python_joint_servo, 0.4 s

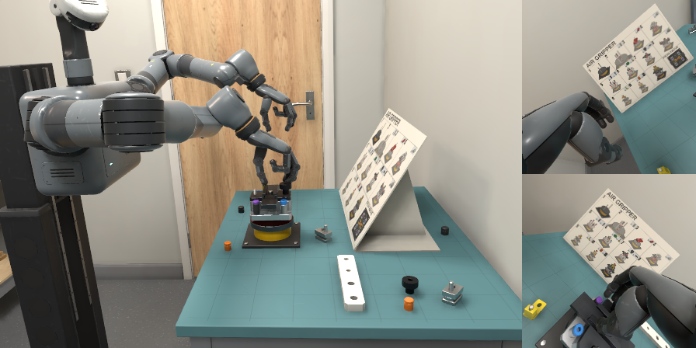R joints 82 58 -80 129 52 -75 86, 519 -9 146, 0 -1 -100, 98 18 0, 39, tips 17 20 124, 26 74 125, 6 78 125, -13 40 67. L joints 60 108 -52 137 78 -58 56, 515 290 223, 0 0 -100, -100 1 0, 41, tips 17 -18 124, 26 -76 125, 6 -76 125, -13 -40 66. Torso joints 627. Base. Camera 593 -1047 467, -10 95 -28, 99 9 -6
right.servo_j([1.440, 1.012, -1.401, 2.253, 0.902, -1.301, 1.495])
right.gripper.move(0.039)
right.move_thumb(0.017, 0.020, 0.124)
right.move_index(0.026, 0.074, 0.125)
right.move_middle(0.006, 0.078, 0.125)
right.move_ring(-0.013, 0.040, 0.067)
left.servo_j([1.050, 1.893, -0.914, 2.389, 1.353, -1.018, 0.979])
left.gripper.move(0.041)
left.move_thumb(0.017, -0.018, 0.124)
left.move_index(0.026, -0.076, 0.125)
left.move_middle(0.006, -0.076, 0.125)
left.move_ring(-0.013, -0.040, 0.066)
torso.move(0.627)
base.move(0.000, 0.000, 0.000)

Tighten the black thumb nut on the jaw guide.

right.servo_j([1.427, 1.033, -1.395, 2.193, 0.920, -1.268, 1.430])
right.gripper.move(0.037)
right.move_middle(0.006, 0.072, 0.124)
left.servo_j([1.048, 1.894, -0.916, 2.383, 1.357, -1.012, 0.972])
left.move_index(0.026, -0.075, 0.125)
base.move(0.000, 0.000, -0.003)
